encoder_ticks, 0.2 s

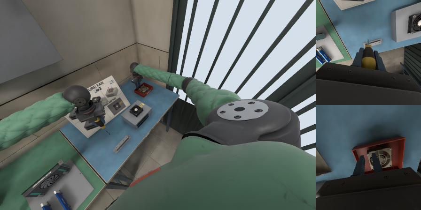R joints 50 40 -52 73 59 -89 7, 901 -408 66, 0 0 -100, 28 -96 0, 22. L joints 71 34 -81 127 75 -97 78, 557 18 260, 0 -1 -100, -22 -97 1, 29. Torso joints 878. Base. Head -38 50. Camera 128 -50 772, 50 -40 -77, -62 -79 1
2618,2505,1454,2877,2718,1035,2123,22,2851,2440,1123,3495,2903,944,2931,29,878,0,0,2048,1615,2616

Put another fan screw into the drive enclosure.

2614,2505,1454,2877,2715,1040,2124,22,2851,2439,1123,3495,2903,944,2931,0,878,0,0,2048,1615,2616
